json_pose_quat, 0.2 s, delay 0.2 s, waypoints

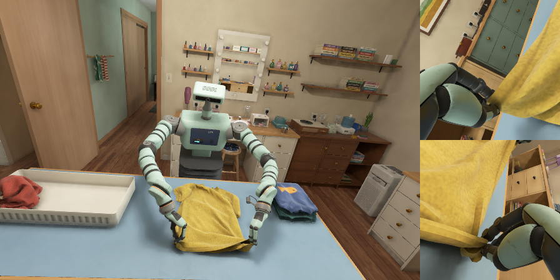R 752 -127 845, 33 -11 -94, 41 91 4, 0, tips 11 42 100, 20 47 105, 3 41 102. L 777 178 869, 38 0 -93, -76 57 -31, 0, tips 11 -42 102, 19 -47 105, 3 -43 104. Base. Camera 1271 -110 1514, -91 12 -41, 8 99 11
{"right": {"position": [0.752, -0.127, 0.845], "rotation": [0.177, 0.208, 0.962, -0.017], "gripper": 0.000, "thumb": [0.011, 0.042, 0.100], "index": [0.020, 0.047, 0.105], "middle": [0.003, 0.041, 0.102]}, "left": {"position": [0.777, 0.178, 0.869], "rotation": [0.171, -0.454, 0.870, -0.090], "gripper": 0.000, "thumb": [0.011, -0.042, 0.102], "index": [0.019, -0.047, 0.105], "middle": [0.003, -0.043, 0.104]}, "base": [0.000, 0.000, 0.000]}

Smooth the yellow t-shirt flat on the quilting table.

{"right": {"position": [0.751, -0.127, 0.861], "rotation": [0.159, 0.252, 0.954, -0.014], "thumb": [0.016, 0.057, 0.092], "index": [0.017, 0.028, 0.096], "middle": [0.004, 0.038, 0.101]}, "left": {"position": [0.777, 0.178, 0.868], "thumb": [0.013, -0.045, 0.100], "index": [0.017, -0.039, 0.103], "middle": [0.003, -0.043, 0.103]}, "base": [0.001, 0.000, 0.000]}
